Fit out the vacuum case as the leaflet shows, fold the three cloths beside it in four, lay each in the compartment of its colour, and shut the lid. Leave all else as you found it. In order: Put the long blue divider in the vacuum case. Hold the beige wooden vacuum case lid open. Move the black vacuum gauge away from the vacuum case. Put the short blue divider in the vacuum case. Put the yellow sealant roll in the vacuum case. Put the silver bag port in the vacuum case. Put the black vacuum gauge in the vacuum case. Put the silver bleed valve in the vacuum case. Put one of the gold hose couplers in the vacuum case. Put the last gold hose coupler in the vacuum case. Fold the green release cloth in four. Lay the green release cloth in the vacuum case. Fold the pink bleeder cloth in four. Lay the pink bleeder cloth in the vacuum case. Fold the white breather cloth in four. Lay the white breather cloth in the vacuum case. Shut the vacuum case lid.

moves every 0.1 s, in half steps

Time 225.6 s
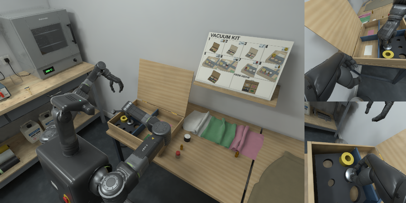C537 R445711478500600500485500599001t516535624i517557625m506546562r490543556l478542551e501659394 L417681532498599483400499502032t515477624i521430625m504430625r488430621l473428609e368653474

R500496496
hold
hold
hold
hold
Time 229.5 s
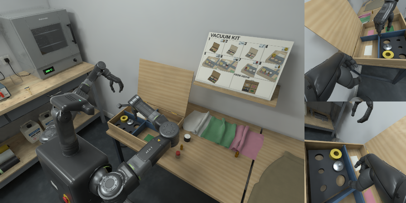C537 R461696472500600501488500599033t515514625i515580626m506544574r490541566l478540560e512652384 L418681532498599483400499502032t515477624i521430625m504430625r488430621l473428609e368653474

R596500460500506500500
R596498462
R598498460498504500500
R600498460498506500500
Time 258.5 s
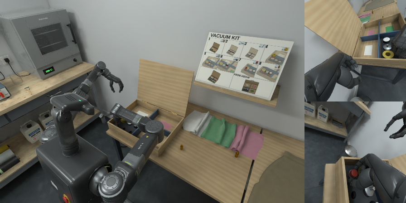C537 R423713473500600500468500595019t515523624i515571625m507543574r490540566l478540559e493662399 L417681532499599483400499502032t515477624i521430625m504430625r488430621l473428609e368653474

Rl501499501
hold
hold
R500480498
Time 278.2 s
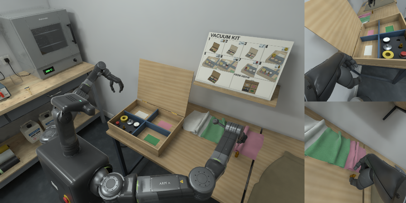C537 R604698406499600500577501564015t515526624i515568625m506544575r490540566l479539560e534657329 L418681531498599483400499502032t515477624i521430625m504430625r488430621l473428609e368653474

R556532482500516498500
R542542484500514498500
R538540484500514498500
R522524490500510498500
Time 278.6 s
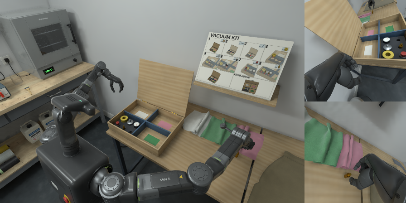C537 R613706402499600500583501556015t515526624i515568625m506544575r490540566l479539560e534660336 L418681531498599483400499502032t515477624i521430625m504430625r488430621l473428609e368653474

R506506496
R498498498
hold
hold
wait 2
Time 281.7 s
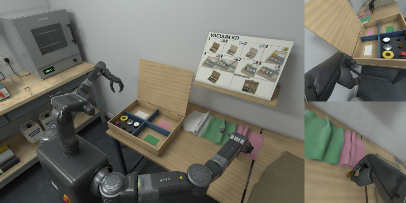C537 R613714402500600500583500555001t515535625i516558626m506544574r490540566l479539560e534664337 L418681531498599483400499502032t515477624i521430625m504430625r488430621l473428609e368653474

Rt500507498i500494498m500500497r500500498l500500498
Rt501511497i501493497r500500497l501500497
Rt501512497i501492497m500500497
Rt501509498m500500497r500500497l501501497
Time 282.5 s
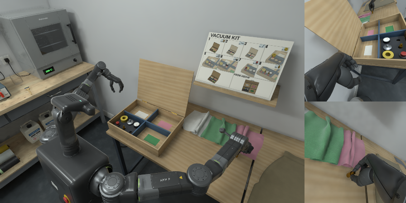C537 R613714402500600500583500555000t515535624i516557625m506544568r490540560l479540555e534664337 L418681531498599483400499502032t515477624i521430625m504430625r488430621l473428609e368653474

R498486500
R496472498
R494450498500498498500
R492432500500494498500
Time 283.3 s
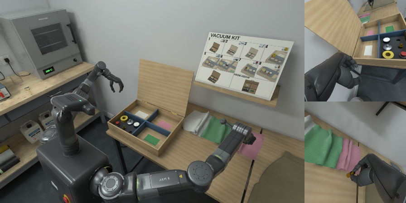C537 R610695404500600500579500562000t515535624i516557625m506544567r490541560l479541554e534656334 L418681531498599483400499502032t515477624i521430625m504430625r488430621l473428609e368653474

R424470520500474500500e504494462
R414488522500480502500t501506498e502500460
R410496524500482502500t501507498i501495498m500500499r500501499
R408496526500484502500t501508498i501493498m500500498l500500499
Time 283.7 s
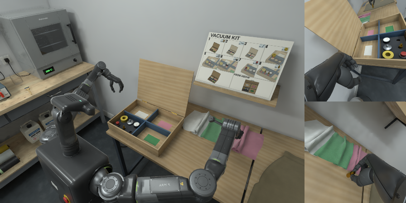C537 R593691409500600500567500574000t515536624i516557625m506544567r490541559l479541554e534655325 L418681531498599483400499502032t515477624i521430625m504430625r488430621l473428609e368653474

R408498526500484500500i502492497m500500497r500501498l500501498
R408498526500482500500t501509497i502491497r499501498
R410498526500482502500t501510497m500501498r499501498
R410498528500484502500i501491497l500500499e500498498
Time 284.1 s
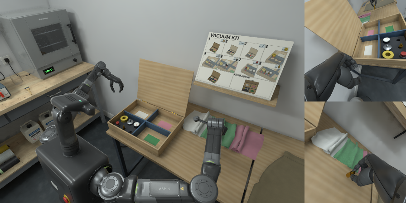C537 R575691414501600500558500582000t515536624i517557625m507544564r490542557l478542552e534656321 L418681531498599483400499502032t515477624i521430625m504430625r488430621l473428609e368653474

R408498528500484502500m500501499r500501499e500494502
R408496528500484500500t501509497m500500499e500494506
R408496526500482500500t501510497i501490497e500496508
R406498526500482502500t501508497i501492497r500500499
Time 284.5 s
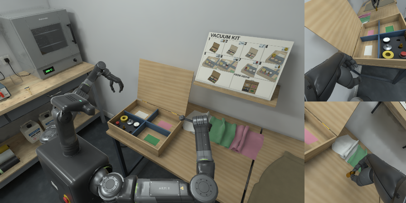C537 R556691421501600500548500588000t515537624i516557625m507545563r490543556l478542551e534655321 L418681531498599483400499502032t515477624i521430625m504430625r488430621l473428609e368653474

R410498526500484502500t501509497i501491497
R408498528500484502500t501506498i501494498
R408498526500482500500t501504499i501497499m500499501r500499501l501500501
R408496526500482500500m500499503r500499502l501499502
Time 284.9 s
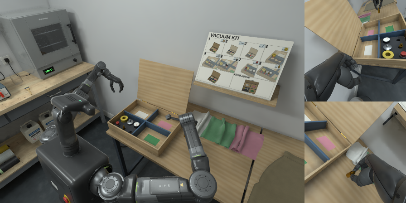C537 R537692427500600500537500593000t515536624i516557625m507545563r490543556l478542551e534655326 L418681531498599483400499502032t515477624i521430625m504430625r488430621l473428609e368653474

R410496526502484500500t500504499r500499503e498488536
R410498526502484502500m500500503l500499502
R412496526500482502500
R410498526500482500500
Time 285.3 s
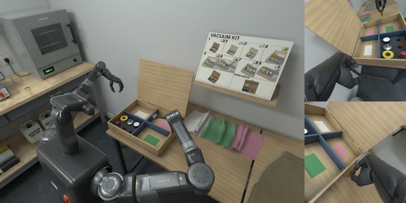C537 R518691433500600500525500597000t515536624i517558625m507544566r490542559l478540553e534654333 L417681531498599483400499502032t515477624i521430625m504430625r488430621l473428609e368653474

R410496526500484500500
R410498524500484500500
R410496524500482502500e490490552
R412498524500482502500
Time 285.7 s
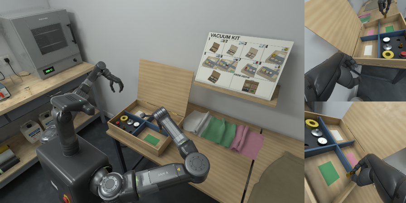C537 R499691439500600500513500599000t515536624i517558625m507544567r490542559l478540554e532652344 L417681532498599483400499502032t515477624i521430625m504430625r488430621l473428609e368653474

R412496526500484500500
R410496526502484500500
R410496526502484500500
R412496526500484500500e472492566
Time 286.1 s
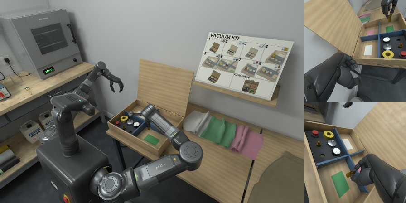C537 R481691445500600500501500600000t515536624i517558625m507544567r490542559l478540554e529651357 L417681532498599483400499502032t515477624i521430625m504430625r488430621l473428609e368653474

R410496524500482500500e468488566
R410496524502482500500e466488562
R410500524502484502500
R416502524500484502500
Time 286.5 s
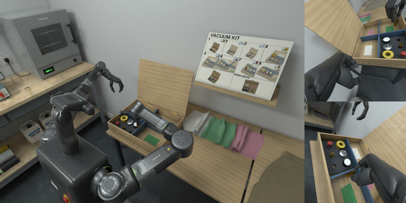C537 R462691451500600500489500599000t515536624i517558625m507544567r490542559l478540554e522649370 L417681532499599483400499502032t515477624i521430625m504430625r488430621l473428609e368653474

R422516522500484500500
R432528518502486500500
R460536508
R486538500
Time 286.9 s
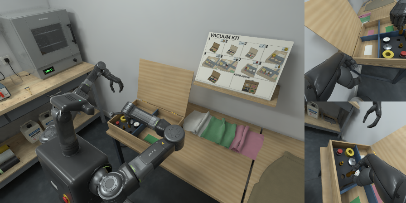C537 R448696455500600500480500598000t515536624i517558625m507544567r490542559l478540554e515652380 L417681532499599483400499502032t515477624i521430625m504430625r488430621l473428609e368653474

R500536496
R500534496t502504499r500500501
R500534498e498514504
R498532498
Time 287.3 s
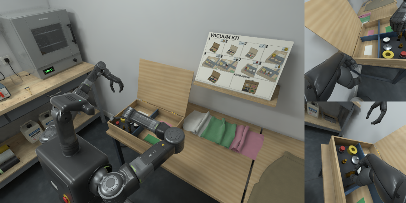C537 R448704455500600500480499598000t516536624i517558625m507544567r490542560l478540554e515656380 L417681532498599483400499502032t515477624i521430625m504430625r488430621l473428609e368653474

R498520498500500500500
R500506496
hold
hold
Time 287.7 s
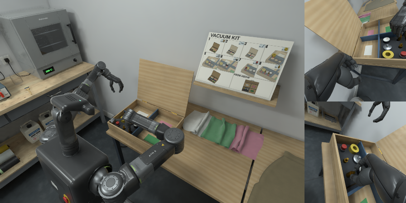C537 R448707455500600500480500598000t516536624i517558625m507544567r490542560l478540554e515657380 L417681532499599483400499502032t515477624i521430625m504430625r488430621l473428609e368653474

hold
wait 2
R504496496
hold
hold
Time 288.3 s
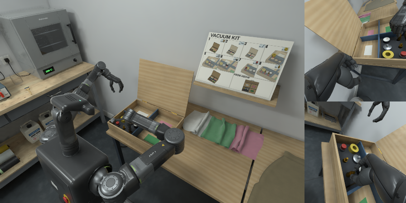C537 R449707455500600500480500598000t516536624i517558625m507544567r490542560l478540554e516657380 L417681532499599483400499502032t515477624i521430625m504430625r488430621l473428609e368653474

hold
R500498498t499504499
R502500500
R502500502
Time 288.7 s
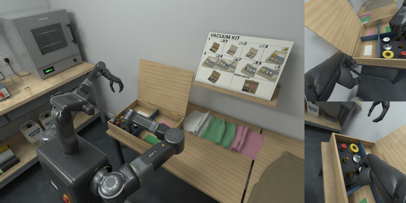C537 R449707455500600500480500598000t515536624i517558625m507544567r490542560l478540554e516657380 L417681532499599483400499502032t515477624i521430625m504430625r488430621l473428609e368653474

R502502502
R500504500
R500506498
R500506498
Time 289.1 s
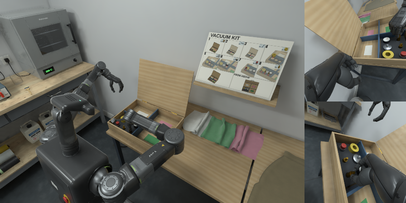C537 R449709456500600500480500598000t515536624i517558625m507544567r490542560l478540554e515658380 L417681532499599483400499502032t515477624i521430625m504430625r488430621l473428609e368653474

R500508498
R500508498
R500508496
R500506496
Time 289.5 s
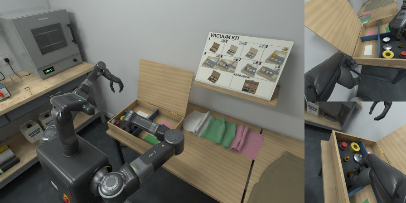C537 R449711455500600500480500598000t515536624i517558625m507544567r490542560l478540554e515660380 L417681532498599483400499502032t515477624i521430625m504430625r488430621l473428609e368653474

R500506498
R500506498
hold
Rt502504499
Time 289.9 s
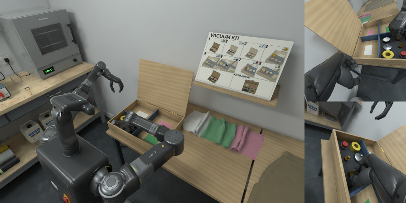C537 R449712456500600500480500598000t515536624i517558625m507544567r490542560l478540554e515661380 L417681532498599483400499502032t515477624i521430625m504430625r488430621l473428609e368653474

hold
hold
Rt500502499i500498499
Rt499500500i500501500
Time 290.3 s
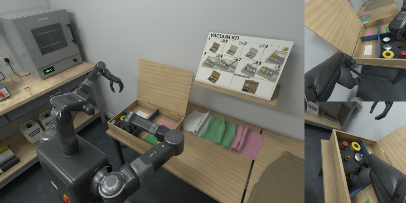C537 R449712456500600500480500598000t516536624i516558625m507544567r490542560l478540554e515661380 L417681532499599483400499502032t515477624i521430625m504430625r488430621l473428609e368653474

Rt499499500
Rt499498500i500502500
Rt500498500i500502500
Rt500497500i500503500
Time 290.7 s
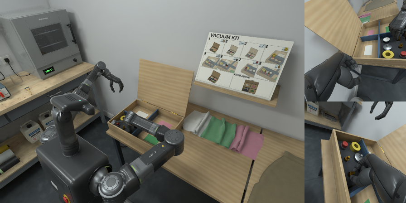C537 R449712456500600500480500598003t515534624i516560625m507544567r490542560l478540554e515661380 L417681532499599483400499502032t515477624i521430625m504430625r488430621l473428609e368653474

Rt500495500i499504500m500500502r500500502l500500502
Ri499504500m500498504
Rm500499504
Rm500500505r500500502l500500502
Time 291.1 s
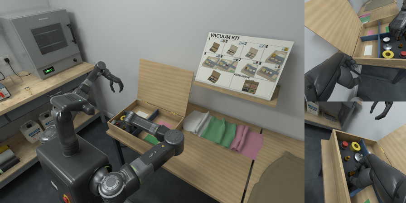C537 R449712456500600500480500598009t515529624i516564625m507543571r490542562l478540556e515661380 L417681532499599483400499502032t515477624i521430625m504430625r488430621l473428609e368653474

Rm500500502r500500502
Rm500500502r500500502
Rm499500502r500500502l501500502
hold
Rr500499501
R500496498r500499501l500499501
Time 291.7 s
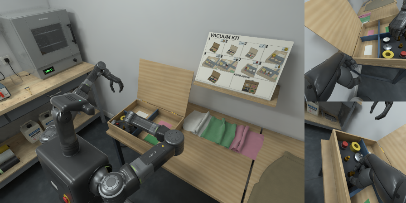C537 R449712456500600500480500598010t515529624i516565625m506543574r490541565l479540559e515661380 L417681532499599483400499502032t515477624i521430625m504430625r488430621l473428609e368653474

R502482498
R502462496r500499501
R500444496
R498434496
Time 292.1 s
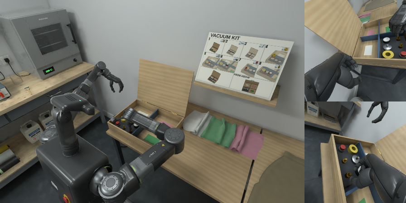C537 R449704455500600500480499598010t515529624i516565625m506543574r490540566l478539559e516657380 L417681532498599483400499502032t515477624i521430625m504430625r488430621l473428609e368653474

R498430498e496458500
R500434500e494458500
R500456498
hold
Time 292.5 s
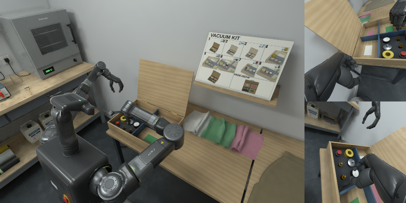C537 R448693455500600500480500598010t515529624i516565625m506543574r490540566l478539559e515650380 L417681532499599483400499502032t515477624i521430625m504430625r488430621l473428609e368653474

hold
hold
hold
B500498500
B500491500
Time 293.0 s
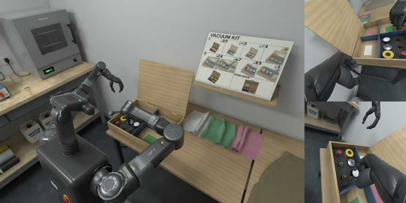C537 R449693455500600500480500598010t515529624i516565625m506543574r490540566l478539559e515650380 L418681532499598483400499502032t515477624i521430625m504430625r488430621l473428609e369653474

B501482500
B501472500
B501463499
B501455499
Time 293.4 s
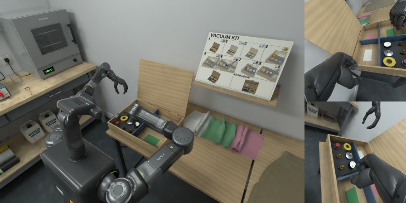C537 R460693448500600500480500598010t515529624i516565625m506543574r490540566l478539559e525650373 L429681524499599483400499502032t515477624i521430625m504430625r488430621l473428609e378653468

B502448500
B502442500
B502438499
B502434499
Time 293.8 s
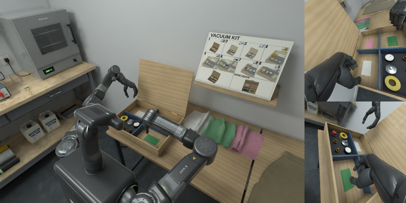C537 R479693435500600500480500598010t515529624i516565625m506543574r490540566l478539559e545650359 L448681512498599483400499502032t515477624i521430625m504430625r488430621l473428609e398653454

B502431499
B502431500
B502433499
B502434499
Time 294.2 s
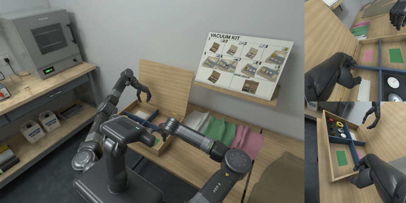C537 R507693416500600500480499598010t515529624i516565625m506543574r490540566l478539559e570650342 L476681492498599483400499502032t515477624i521430625m504430625r488430621l473428609e424653437

B502438499
B502442500
B501449500
B501455500
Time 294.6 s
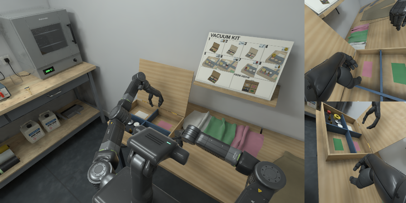C537 R527693402500600500481500598010t515529624i516565625m506543574r490540566l478539559e590650328 L496681479498599483400499502032t515477624i521430625m504430625r488430621l473428609e445653423

B501463499
R498498500 B501472499
B500481500
B500492500
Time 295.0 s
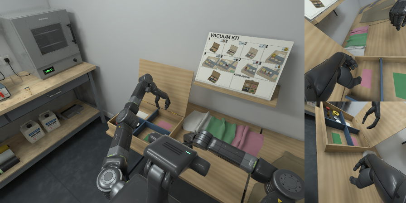C537 R537693396499600501481499598010t515529624i516565625m506543574r490540566l478539559e601650321 L506681472498599483400498503032t515477624i521430625m504430625r488430621l473428609e455653416

hold
hold
hold
hold
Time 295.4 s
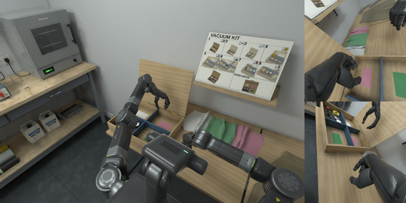C537 R535694397500600500481500598010t515529624i516565625m506543574r490540566l478539559e601650320 L505681473498598483400499502032t515477624i521430625m504430625r488430621l473428609e456653416

hold
R538506512500512500500t500496500i499504500
R574514528500526500500t500491500i499509500 L498498496
R594518536500532500500t500491500
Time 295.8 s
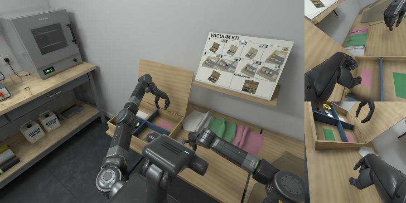C537 R546696400500600500492500600018t515524624i515570625m506543575r490540566l478539559e603651319 L505681473498599483400499503032t515477624i521430625m504430625r488430621l473428609e456653416

R596518538500534500500i500506500
R594518536500532500500e506508494
R594518536502532500500e506506494
R592516534502532498500
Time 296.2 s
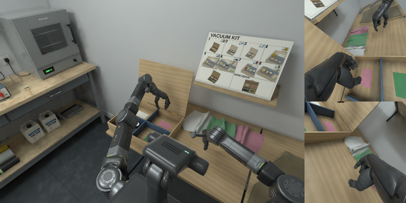C537 R566700408499600500516500599024t515520624i515574625m506543575r490540566l478539559e605653316 L505681473498599483400499503032t515477624i521430625m504430625r488430621l473428609e456653416

R592518534500532498500
R592520536500534500500
R588520536502532500500
R570518532502524498500
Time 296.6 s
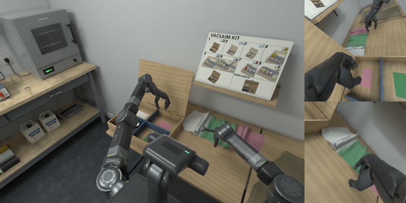C537 R584704416499600500538500593024t515520624i515574625m506543575r490540566l478539559e604656318 L505681473498599483400499503032t515477624i521430625m504430625r488430621l473428609e456653416

R554520528500516498500e484508518
R544520528500512498500
R544520528502512500500
R542522528502512500500
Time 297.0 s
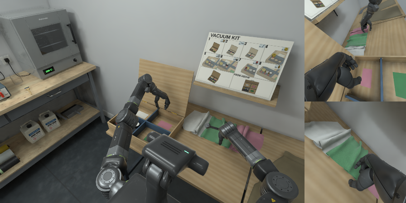C537 R594709422500600500546500589024t515520624i515574625m506543575r490540566l478539559e601658322 L505681473498599483400499503032t515477624i521430625m504430625r488430621l473428609e456653416

R544522528502512500500
R542520530502512498500
R540518528500512498500
R524510516
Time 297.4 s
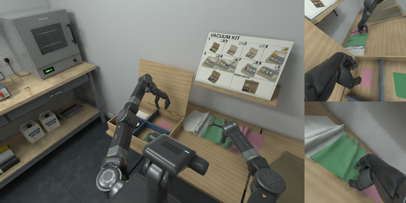C537 R603714429500600499553500585024t515520624i515574625m506543575r490540566l478539559e596662327 L505681473498599483400499503032t515477624i521430625m504430625r488430621l473428609e456653416

R508500504502502500500
hold
hold
R500498496
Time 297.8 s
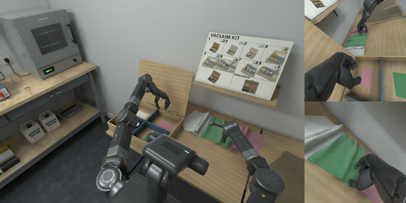C537 R603714429500600500554500584024t515520624i515574625m506543575r490540566l478539559e595662328 L505681473498599483400499503032t515477624i521430625m504430625r488430621l473428609e456653416

R500502498
R502506498
R502508500
R500508500
